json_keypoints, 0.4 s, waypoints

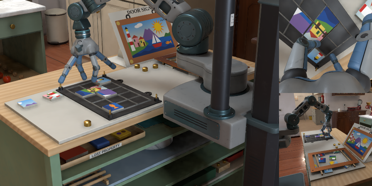R 616 162 856, -15 0 -99, 99 0 -15, 48, tips 0 -33 158, 124 0 138, 0 33 157, -124 0 139. Base. Camera -838 1086 1493, 72 -58 -38, -64 -77 -2
{"arm": {"points": [634.1, 161.9, 974.6, 582.5, 162.4, 861.1, 649.4, 162.5, 850.9], "thumb": [0.0, -33.5, 157.7], "index": [123.8, 0.0, 138.0], "middle": [0.0, 33.3, 157.3], "ring": [-123.6, 0.0, 138.6]}, "base": [0.0, 0.0, 0.000]}

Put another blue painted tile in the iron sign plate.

{"arm": {"points": [632.3, 163.0, 986.9, 570.1, 163.2, 874.6, 660.4, 163.0, 861.6], "thumb": [0.0, -45.5, 157.7], "index": [123.9, 0.0, 137.9], "middle": [0.0, 45.3, 157.3], "ring": [-123.4, 0.0, 138.4]}}
